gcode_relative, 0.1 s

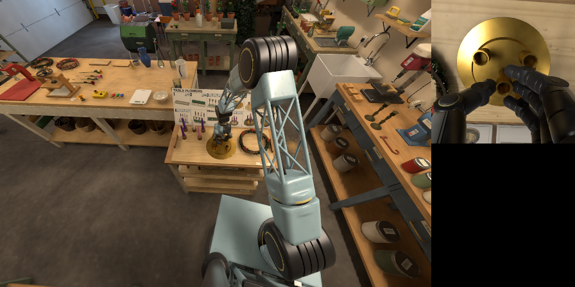R 626 322 105, 0 0 -100, -18 98 0, 23, tips 0 -22 175, 30 11 175, 0 24 179, -30 12 175. Camera 10 220 965, 55 13 -83, 23 -97 0

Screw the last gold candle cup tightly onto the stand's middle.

G91 G1 X-0.6 Y0.0 Z0.2 A0.1 B0.0 C-11.7 S7.8
M100 (thumb) 0.0 -1.1 0.0
M100 (index) 0.0 1.3 0.2
M100 (middle) 0.0 1.0 0.1
M100 (ring) 0.0 1.9 -0.1
